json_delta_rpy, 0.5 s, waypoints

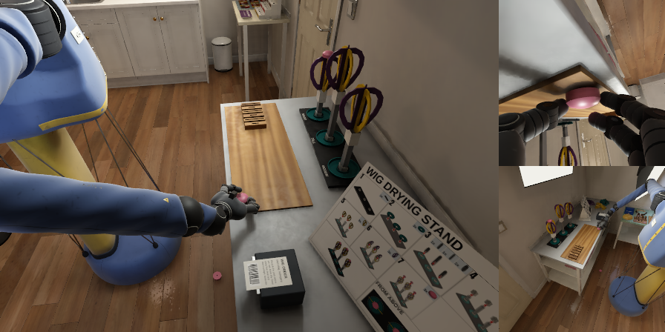R 526 -575 837, 53 64 -56, -67 72 19, 34, tips 0 -30 176, 15 33 178, -15 20 175. Base. Camera 335 -1175 1556, 25 69 -68, 93 -37 -2

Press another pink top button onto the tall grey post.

{"arm": {"position": {"x": 0.0, "y": 0.0, "z": 4.0}, "rotation": {"roll": -0.1, "pitch": -0.4, "yaw": -0.1}, "grip": 0.12, "thumb": {"thumb_x": 0.0, "thumb_y": 8.1, "thumb_z": -2.2}, "index": {"index_x": 0.0, "index_y": -14.5, "index_z": -3.0}, "middle": {"middle_x": 0.0, "middle_y": 1.2, "middle_z": 0.3}}, "base": {"forward": -0.6, "left": -0.2, "turn_left": 0.0}}
